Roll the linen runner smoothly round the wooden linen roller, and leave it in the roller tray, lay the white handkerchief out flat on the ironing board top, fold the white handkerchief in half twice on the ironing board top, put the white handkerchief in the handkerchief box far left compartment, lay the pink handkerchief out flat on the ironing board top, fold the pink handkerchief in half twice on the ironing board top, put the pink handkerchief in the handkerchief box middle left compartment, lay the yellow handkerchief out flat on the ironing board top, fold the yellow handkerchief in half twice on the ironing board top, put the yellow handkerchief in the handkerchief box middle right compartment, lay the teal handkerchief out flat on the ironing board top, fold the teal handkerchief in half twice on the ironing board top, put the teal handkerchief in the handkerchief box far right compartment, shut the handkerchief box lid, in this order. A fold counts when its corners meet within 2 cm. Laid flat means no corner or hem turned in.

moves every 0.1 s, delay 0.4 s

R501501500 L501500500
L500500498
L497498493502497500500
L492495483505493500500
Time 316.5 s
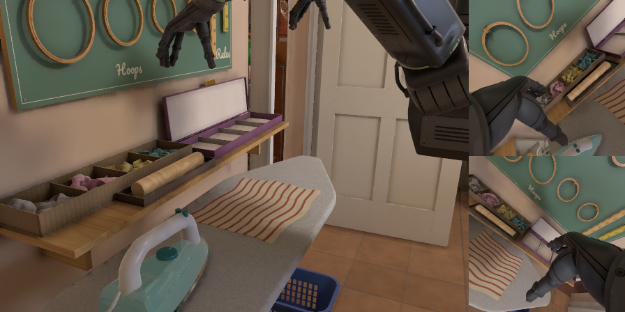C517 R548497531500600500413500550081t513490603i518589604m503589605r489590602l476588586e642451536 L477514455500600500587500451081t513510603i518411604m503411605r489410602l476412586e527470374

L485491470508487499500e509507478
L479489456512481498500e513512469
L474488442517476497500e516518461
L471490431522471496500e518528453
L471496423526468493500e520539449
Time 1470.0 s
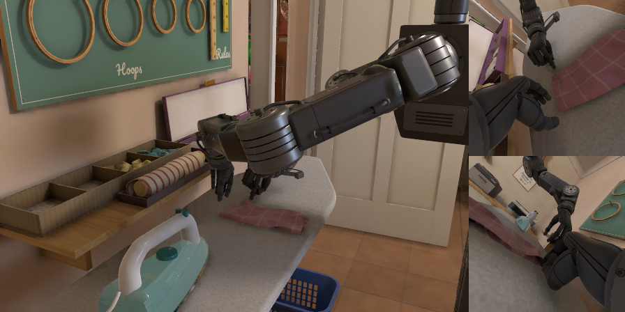C517 R510614520457574448452433443000t518537567i514540605m505536562r492534556l481532550e586545577 L490602495487598487476484404034t512484604i518438605m503437605r490437603l477436591e514542411

R495504492
R494504491
R494504492
R495504492
hold
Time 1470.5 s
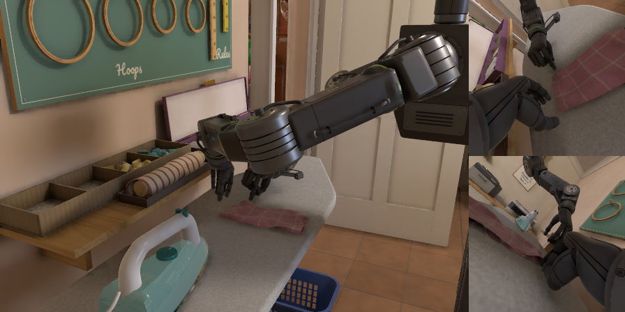C517 R509614519457574448452433443000t518537567i514540605m505536562r492534556l481532550e586546576 L491602495487598487476484404034t512484604i518438605m503437605r490437603l477436591e514542411

R499502497
hold
hold
hold
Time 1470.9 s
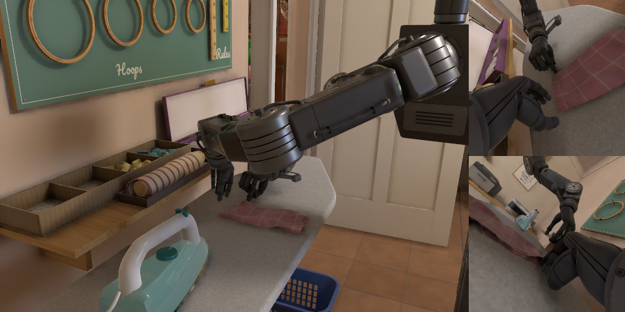C517 R507615517457574448453433443000t518537567i514540605m505536562r492534556l481532550e584547574 L491602495487598487476484404034t512484604i518438605m503437605r490437603l477436591e514542411

R501501500
R502502500
R503503500
hold
R502502500
R501502500
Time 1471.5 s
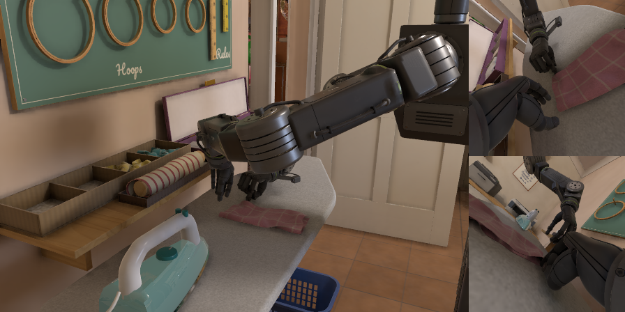C517 R507616516457574448452433443000t518537567i514540605m505536562r492534556l481532550e584547573 L491602495487598487476484404034t512484604i518438605m503437605r490437603l477436591e514542411

hold
R501502499
R502502500
R502502502
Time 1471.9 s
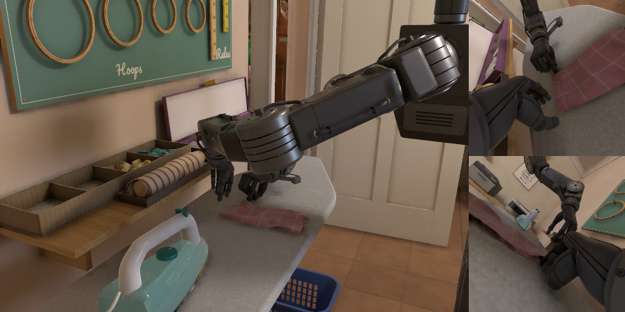C517 R507616516457574448452433443000t518537567i514540605m505536562r492534556l481532550e584548573 L491602495487598487476484404034t512484604i518438605m503437605r490437603l477436591e514542411

R503502504
R504502506
R504502506
R504502507
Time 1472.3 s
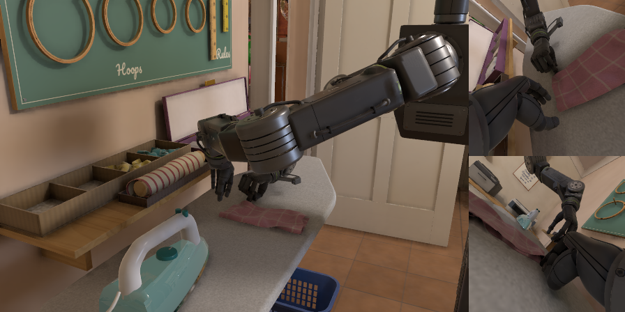C517 R507617516457574448452433443000t518537567i514541605m505536562r492534556l481532550e584548573 L491602495487598487476484404034t512484604i518438605m503437605r490437603l477436591e514542411

R504502507i500498499
R504501507
R503501506i501496499
Ri501497499
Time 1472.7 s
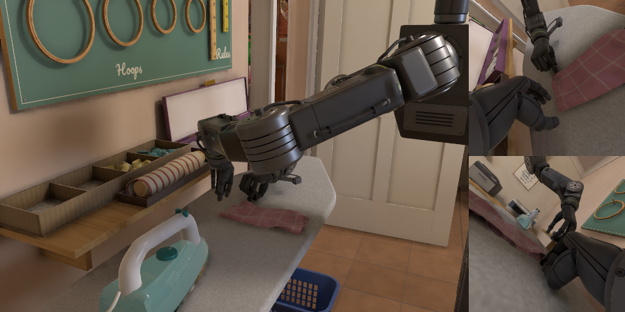C517 R508617517457574448453433443000t518537567i514542605m505536562r492534556l481532550e584548573 L491602495487598487476484404034t512484604i518438605m503437605r490437603l477436591e514542411

hold
Ri500495498
Ri500497499
hold
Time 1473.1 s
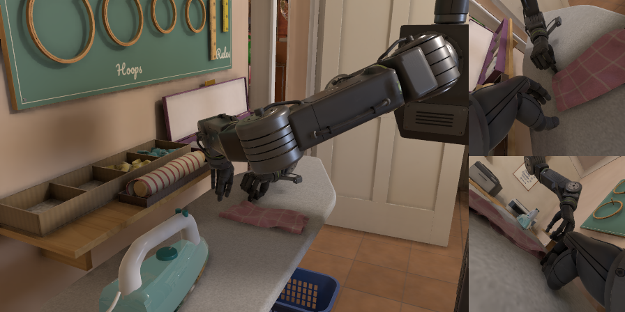C517 R509617519457574448452433443000t518537567i514543605m505536562r492534556l481532550e585548574 L491602495487598487476484404034t512484604i518438605m503437605r490437603l477436591e514542411

hold
R501498500
R501496499
R501495498
R500496496i500499499
R499497494
R497499492i500501500
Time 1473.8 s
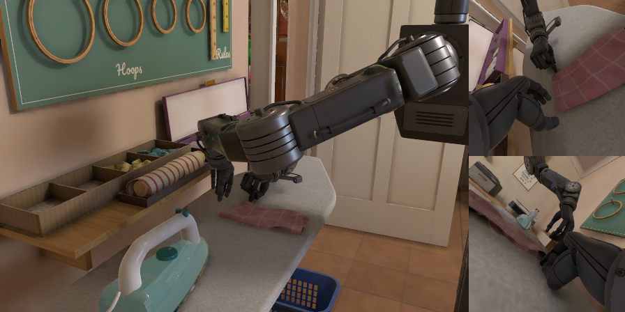C517 R509617520457574448452433443000t518537567i514541605m505536562r492534556l481532550e585548574 L491602495487598487476484404034t512484604i518438605m503437605r490437603l477436591e514542411

R496501491
R495503490
R497502492
hold
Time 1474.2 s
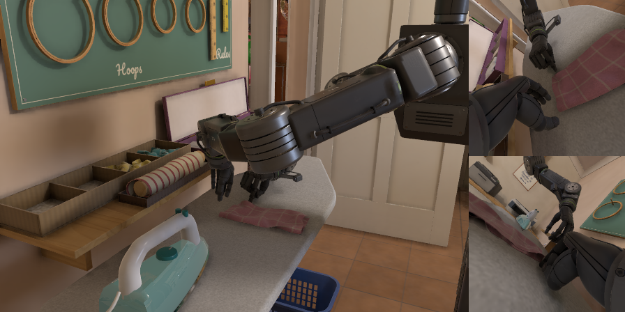C517 R509616519457574449452433443000t518537567i515537604m505536562r492534556l481532550e585547575 L491602495487598487476484404034t512484604i518438605m503437605r490437603l477436591e514542411

hold
hold
hold
R500501498
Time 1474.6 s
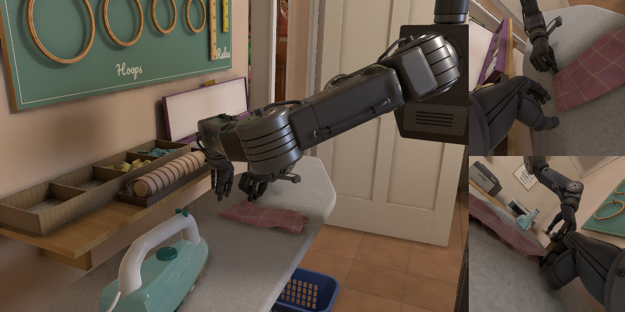C517 R507616516457574448453433443000t518537567i515537604m505536562r492534556l481532550e584548573 L490602495487598487476484404034t512484604i518438605m503437605r490437603l477436591e514542411

R500503496
R500503496
R500503497
hold
R501503499
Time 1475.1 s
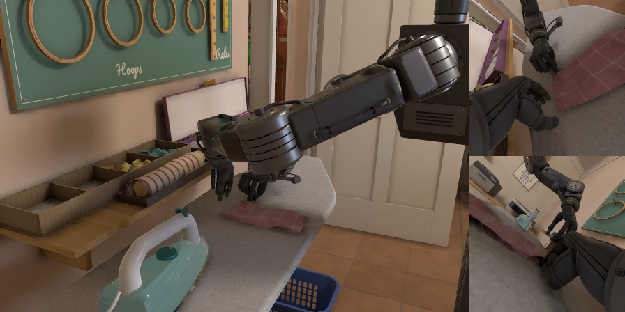C517 R507616516457574448452433443000t518537567i515537604m505536562r492534556l481532550e584548573 L491602495487598487476484404034t512484604i518438605m503437605r490437603l477436591e514542411

R501502499
Ri499503501
hold
Ri499503501
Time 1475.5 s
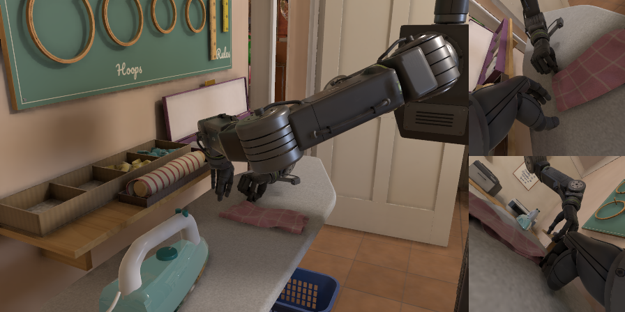C517 R507617515457574448453433443000t518537567i515537604m505536562r492534556l481532550e584549572 L491602495487598487476484404034t512484604i518438605m503437605r490437603l477436591e514542411

Ri499504501
hold
Ri499504501
Ri499505501
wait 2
Ri499505502
Ri499506502
R501501500i499504501
R502501503i500499500
R503501505i501496499
R504501506
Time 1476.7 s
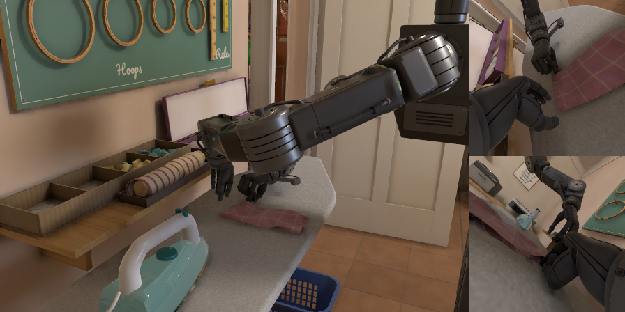C517 R507617515457574448452433443000t518537567i514542605m505536562r492534556l481532550e584549572 L491602495487598487476484404034t512484604i518438605m503437605r490437603l477436591e514542411

R504502506i500498499
R504502506i500497499
R504502507
R504502507i500499500
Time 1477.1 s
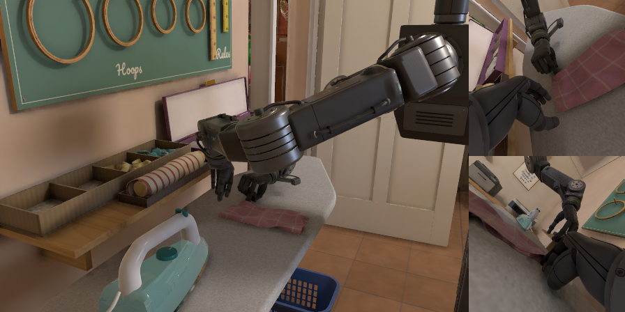C517 R507617516457574448452433443000t518537567i514543605m505536562r492534556l481532550e584549572 L491602495487598487476484404034t512484604i518438605m503437605r490437603l477436591e514542411

R504502507i500497499
hold
Ri501495498
hold
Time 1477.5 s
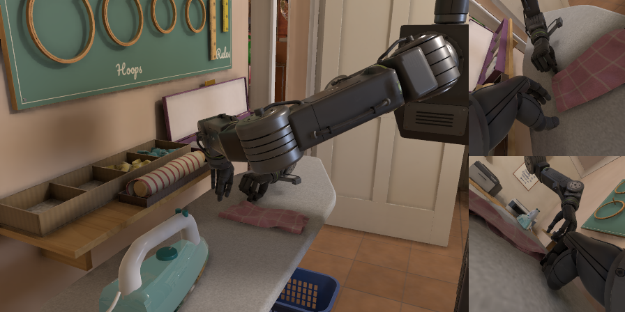C517 R508617517457574448453433443000t518537567i514542605m505536562r492534556l481532550e584549573 L490602495487598487476484404034t512484604i518438605m503437605r490437603l477436591e514542411

hold
R501496500
R501493499i501494498
R501493499i501494498
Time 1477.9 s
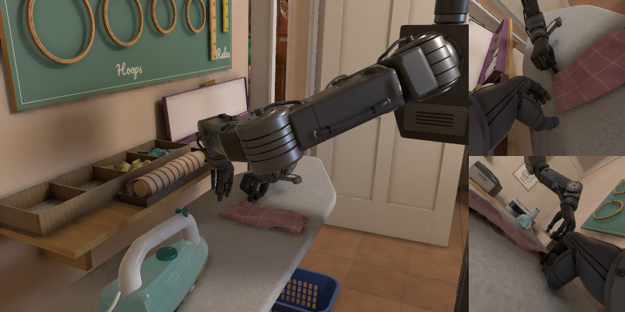C517 R508617519457574448453433443000t518537567i514543605m505536562r492534556l481532550e585549574 L491602495487598487476484404034t512484604i518438605m503437605r490437603l477436591e514542411

R501495499i501495499
Ri500500501
Ri499503501
Ri499502501
Ri499503501
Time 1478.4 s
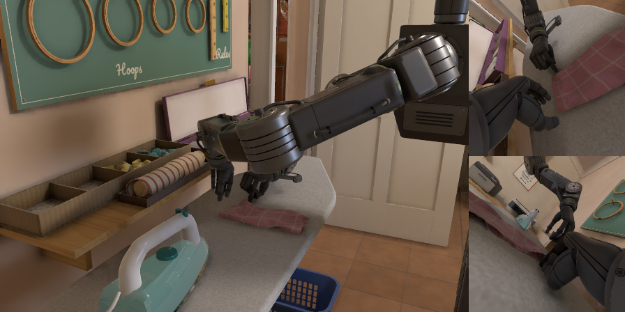C517 R508616519457574449452433443000t518537567i515538604m505536562r492534556l481532550e585548575 L491602495487598487476484404034t512484604i518438605m503437605r490437603l477436591e514542411

hold
hold
R500500496
R498500492
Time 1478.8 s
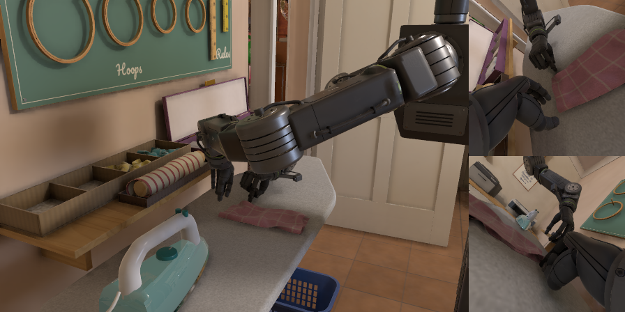C517 R508615518457574448452433443000t518537567i514540604m505536562r492534556l481532550e585547575 L491602495487598487476484404034t512484604i518438605m503437605r490437603l477436591e514542411

R496501488
R495502486
R495502486
R495501487
R497501491
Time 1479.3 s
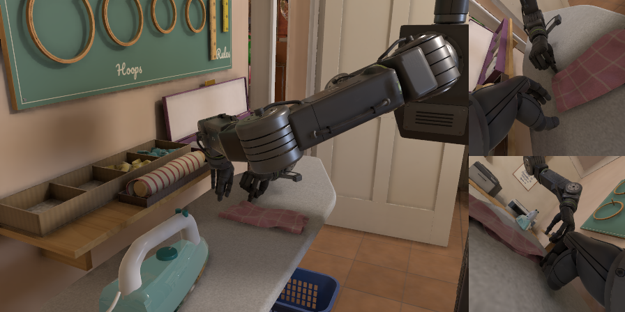C517 R508615517457574448452433443000t518537567i515539604m505536562r492534556l481532550e585547575 L491602495487598487476484404034t512484604i518438605m503437605r490437603l477436591e514542411

hold
hold
hold
hold
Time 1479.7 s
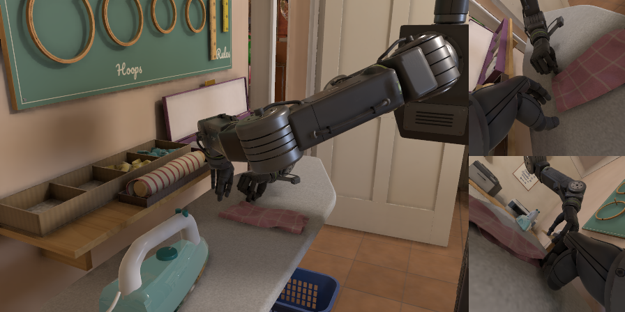C517 R506616513457574448453433443000t518537567i515539604m505536562r492534556l481532550e584548572 L490602495487598487476484404034t512484604i518438605m503437605r490437603l477436591e514542411

R501502500
R501504500
R501505500
R501505500
hold
R501503500
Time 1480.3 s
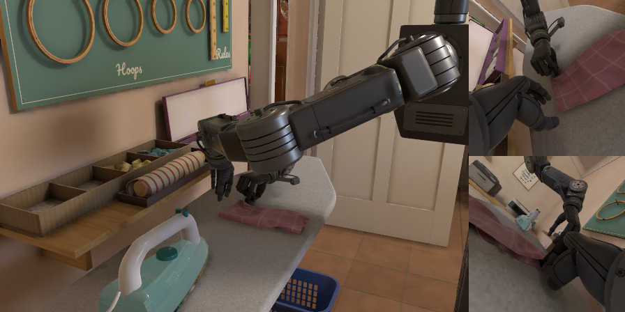C517 R506616512457574448452433443000t518537567i515539604m505536562r492534556l481532550e583549571 L491602495487598487476484404034t512484604i518438605m503437605r490437603l477436591e514542411

hold
R500502499
Ri500501500
R500501499
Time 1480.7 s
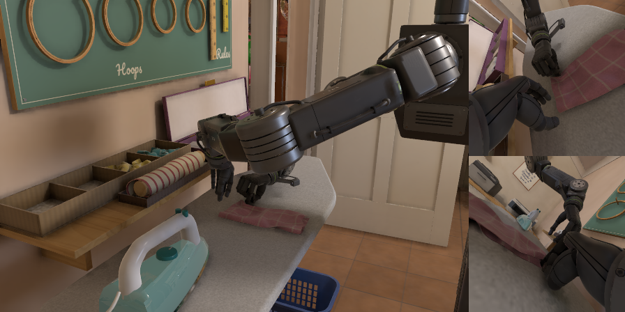C517 R506617512457574448453433443000t518537567i515540604m505536562r492534556l481532550e583550571 L491602495487598487476484404034t512484604i518438605m503437605r490437603l477436591e514542411

R501501501i500502501
R502501503
R502502505
R503501506
R503501507
R503501507i500499500
R503501507i500498499
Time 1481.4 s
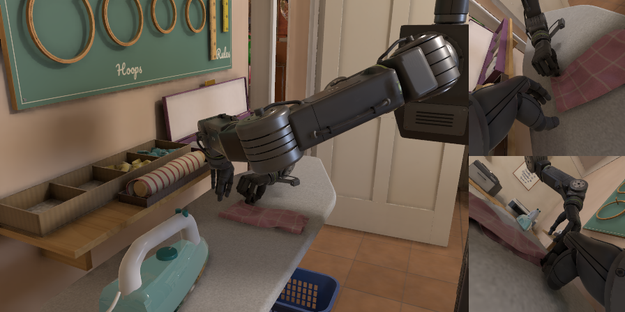C517 R506617513457574448453433443000t518537567i515541605m505536562r492534556l481532550e583550571 L491602495487598487476484404034t512484604i518438605m503437605r490437603l477436591e514542411

R503501507
R503501506i500497499
Ri500496499
hold
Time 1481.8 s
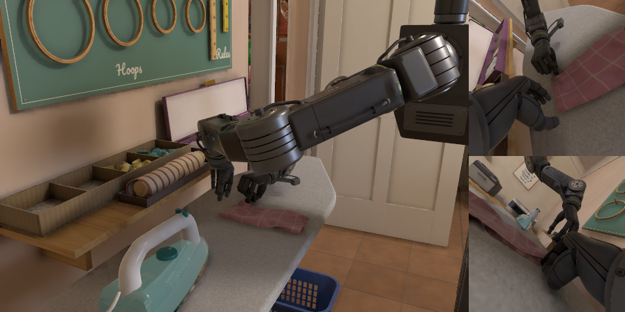C517 R507617515457574448452433443000t518537567i514543605m505536562r492534556l481532550e584549572 L491602495487598487476484404034t512484604i518438605m503437605r490437603l477436591e514542411

Ri500497499
Ri500496499
hold
Ri500496499
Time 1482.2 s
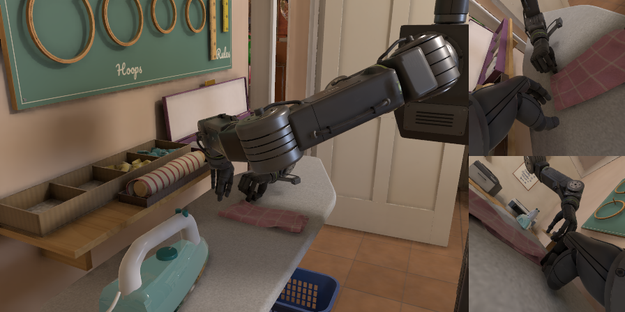C517 R507617517457574448453433443000t518537567i514542605m505536562r492534556l481532550e584549573 L491602495487598487476484404034t512484604i518438605m503437605r490437603l477436591e514542411

R501500501
R502499502i501495498
R503497503
R504495504i500498499
R505494505i500497499
R506494507i500501500
R508493509i499503501
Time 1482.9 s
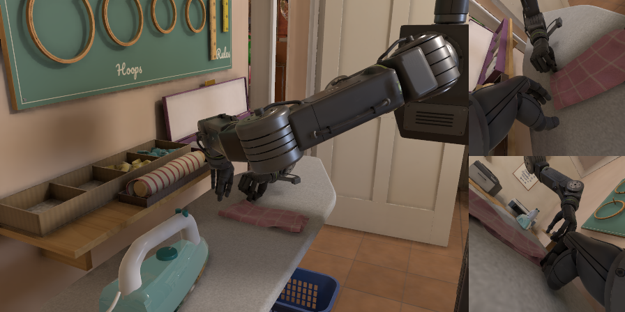C517 R507617517457574448452433443000t518537567i515540604m505536562r492534556l481532550e585549573 L491602495487598487476484404034t512484604i518438605m503437605r490437603l477436591e514542411

R511493512
R513492512i499504501
R515492511i500501500
R516492507500500499500i500501500
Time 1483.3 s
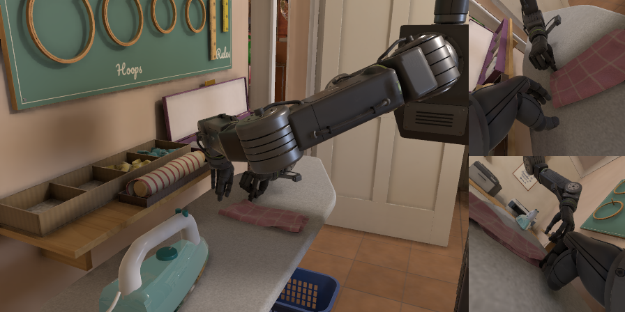C517 R508615519457574449452433443000t518537568i515537603m505536562r492534556l481532550e586547576 L491602495487598487476484404034t512484604i518438605m503437605r490437603l477436591e514542411

R516491504502502498500
R518491499504504496500
R522489495505506495500
R527488491506506495500
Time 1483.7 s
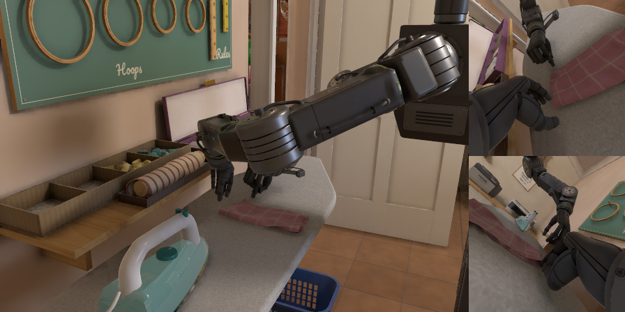C517 R512612522457574449452433443000t518537567i515538604m505536562r492534556l481532550e590544581 L491602495487598487476484404034t512484604i518438605m503437605r490437603l477436591e514542411

R531488487506506494500
R535487483506506494500
R538487479505506494500
R534488482505505496500
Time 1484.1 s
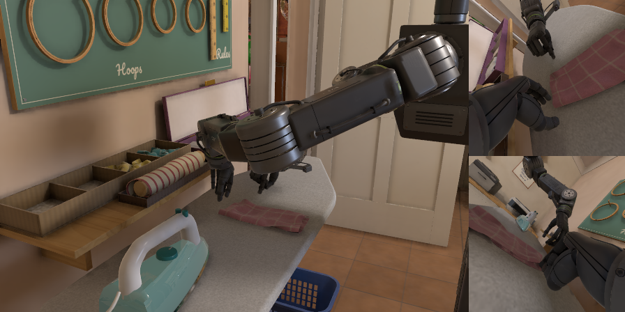C517 R516610523458577453448436443000t518537567i515538604m505536562r492534556l481532550e594543585 L490602495487598487476484404034t512484604i518438605m503437605r490437603l477436591e514542411

R524492489
R512496496502501499500
hold
hold
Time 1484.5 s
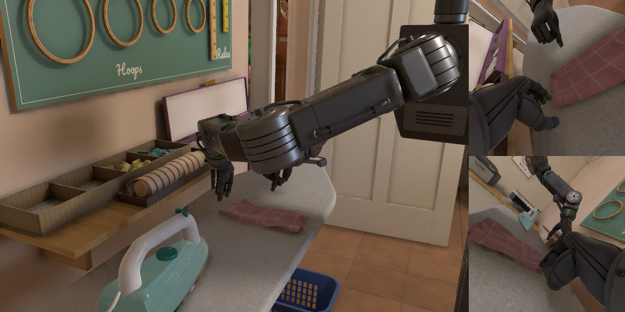C517 R526606518460583461440444443000t518537567i515538604m505536562r492534556l481532550e607547590 L490602495487598487476484404034t512484604i518438605m503437605r490437603l477436591e514542411

hold
hold
R505501483501500499500 L502500500500500502500t501503500i500497500m500497500r500496500l500496500
R507501467502501497500 L502501502500499504500m500498500r500497500l500497500
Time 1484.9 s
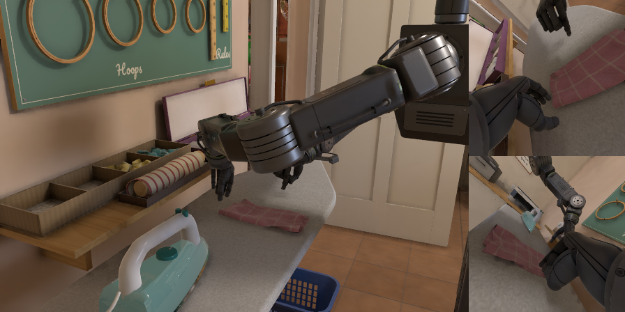C517 R532604516461585464438447443000t518537567i515538604m505536562r492534556l481532550e617554589 L491602495487598487476484404034t512484604i518438605m503437605r490437603l477436591e514542411

R509502455504501496500 L502502503500499505500t500506500i500494500m500494500r500494499l500496500
R509501453504502495500 L502503504500499506500t500502500i500498500m500498500r500498500
R509502456505503495500 L503504504499500506500t500507500i500494500m500494500r500493500l500493500
R509502460504503495500 L503505504499500506500t500502500i500498500m500498500r500498500l500498500
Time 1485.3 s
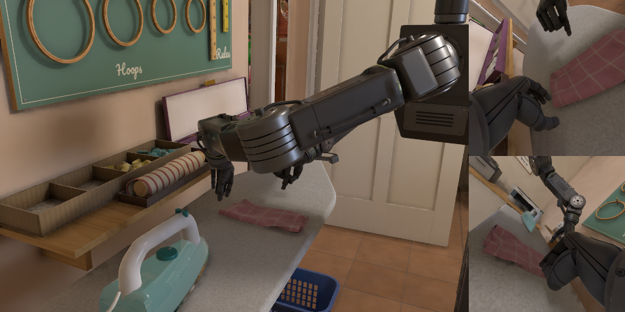C517 R532604515461585464438447443000t518537567i515538604m505536562r492534556l481532550e617555589 L491602495487598487476484404035t512484604i518437605m503436605r490437603l477435591e514542411

R508503465504503496500 L503506503499500506500t500507500i500493500m500493500r500493500l500494500
R508504470504502496500 L503506502500499506500t500506500i500494500l500495500
R507506476503502497500 L503507502500499505500r500495500
R507508481 L502507502
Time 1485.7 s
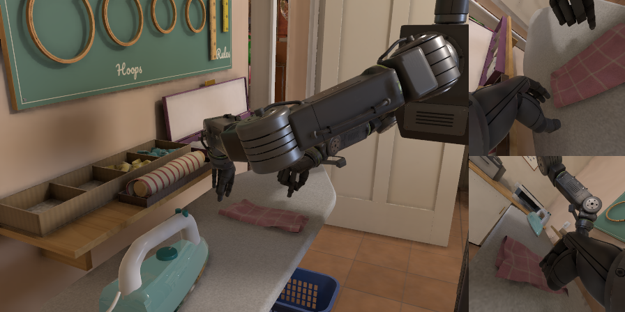C517 R535605501465588468435453441000t518537567i515538604m505536562r492534556l481532550e620569578 L491602496482597486478483404044t512489604i518432605m503432605r490431602l477430591e514542412

R506509484 L501509502
R506510486 L501510502
R505511488 L502512502
R505512490 L503513502
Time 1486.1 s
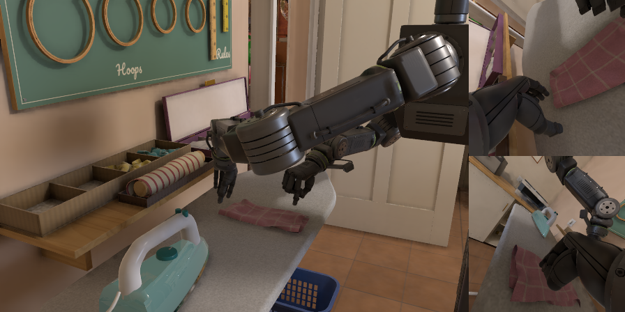C517 R537606492468591472431458441000t518537567i515538604m505536562r492534556l481532550e621577569 L491604497476596486480481404058t512496605i518425606m503425605r490425602l477424591e514543412

R504513492 L503514501
R504514494 L502514501
R503510496 L501511500
hold
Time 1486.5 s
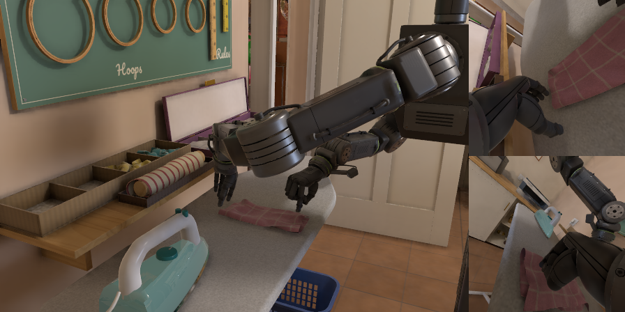C517 R538609487469591473430459441000t518537567i515538604m505536562r492534556l481532550e622581564 L491607498475596485480480404060t512497604i518424605m503425605r490424602l477424591e514544413

hold
hold
hold
R499503498 L501501500
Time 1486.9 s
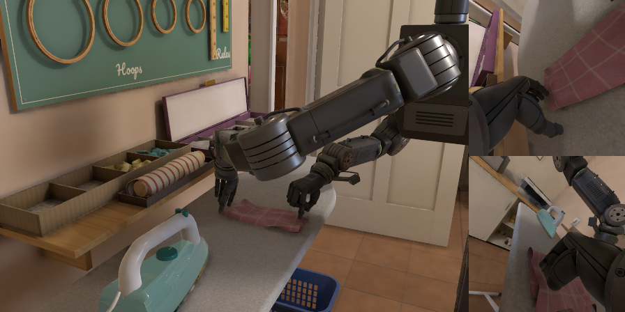C517 R539612485469591473430459441000t518537567i515538604m505536562r492534556l481532550e623582563 L492611498475596485480480404060t512497604i518424605m503425605r490424602l477424591e514546414

R498505496 L500502500
R496506493 L500503500
R496506492 L500504500
R495505491 L498503497
R494504490 L497502494
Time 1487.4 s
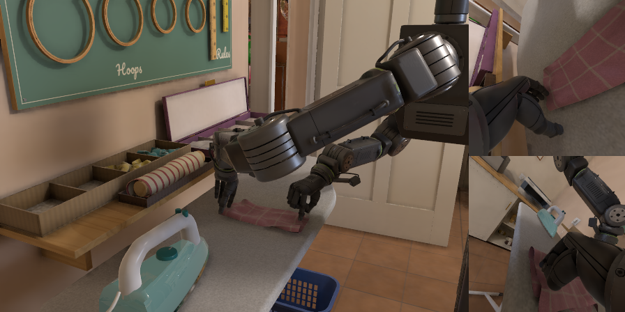C517 R539613485469591473430459441000t518537567i515538604m505536562r492534556l481532550e622582562 L491611498475596485480480404060t512497604i518424605m503425605r490424602l477424591e515546414

R494503488 L495502490
R494503487 L495502489
R494503486 L494503488
R493503485 L493502487
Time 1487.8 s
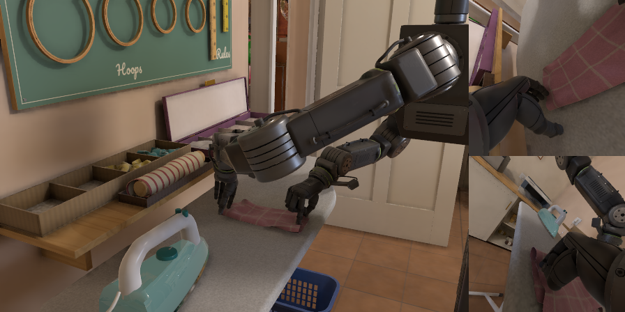C517 R538615483469591473430459441000t518537567i515538604m505536562r492534556l481532550e621583560 L491612498475596486480480404060t512497604i518424605m503425605r490424602l477424591e515546414

R493502485 L493502487
R493502485 L494502487
L496502490
L498501494m501499500
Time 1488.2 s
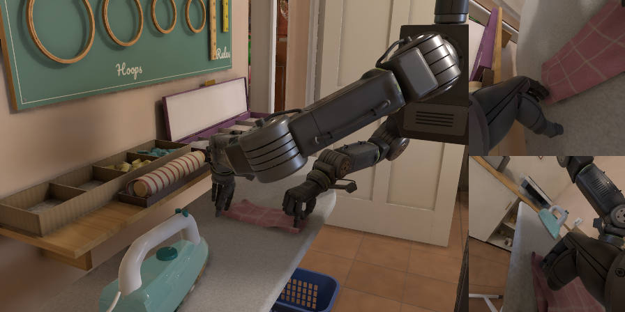C517 R535615479469591473430459441000t518537567i515538604m505536562r492534556l481532550e619584557 L489613496475596486480480404060t512497604i518424605m503425605r490424602l477424591e515546412

R500501497
hold
hold
hold
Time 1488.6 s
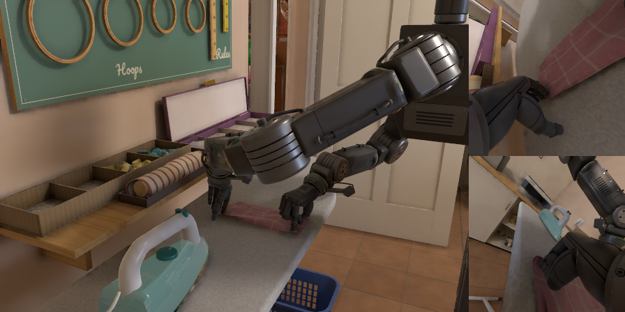C517 R533616475469591473430459441000t518537567i515538604m505536562r492534556l481532550e616585552 L487613492475596486480480404060t512497604i518424605m503425605r490424602l477424591e516545410

hold
R500497500 L501498499
R500494500 L501495499
R499491500 L501491498
R499489500 L501489497
R500488501500506500500 L501487495501498497500
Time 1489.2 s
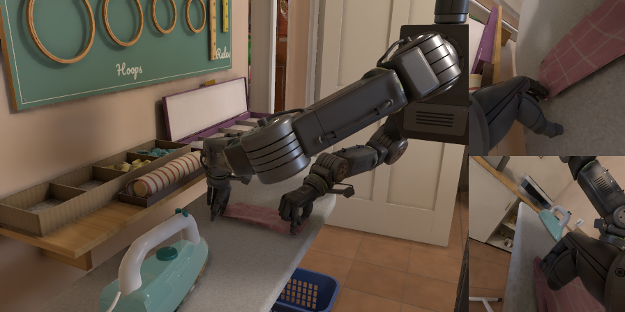C517 R533616474469591473430459441000t518537567i515538604m505536562r492534556l481532550e616585552 L487613491475596485480480404060t512497604i518424605m504424605r490424602l477424591e516545410

R501488503501512499500 L500484492503495495500
R501487507501518499500 L501481486505492493500
R501486513501521498500 L503479481506491492500
R500486518501522498500 L504477475506491491500
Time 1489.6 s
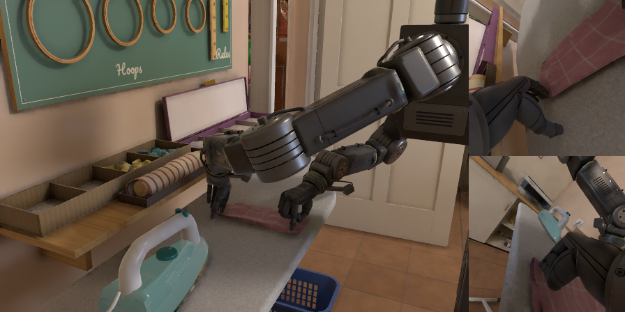C517 R532614474469591473430459441000t518537567i515538604m505536562r492534556l481532550e615585552 L487611491475596486480480404060t512497604i518424605m504424605r490424602l477424591e516544409

R500488522501521498500 L504476474505491491500
R500492518501516499500 L503482479504493493500
L502489488502496496500
R501499505
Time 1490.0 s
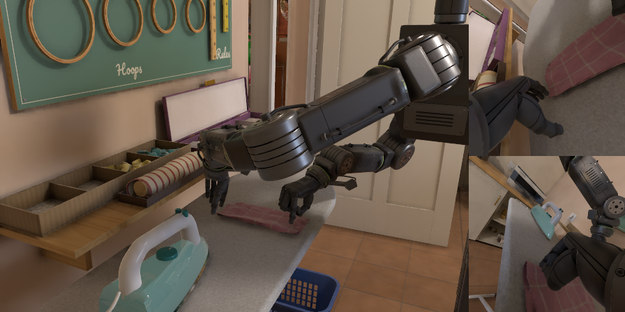C517 R532610476467592478422460452000t518537567i515538604m505536562r492534556l481532550e620588546 L487606487481597488485485402060t512497604i518424605m504424605r490424602l477424591e517542404

hold
hold
hold
R500504504
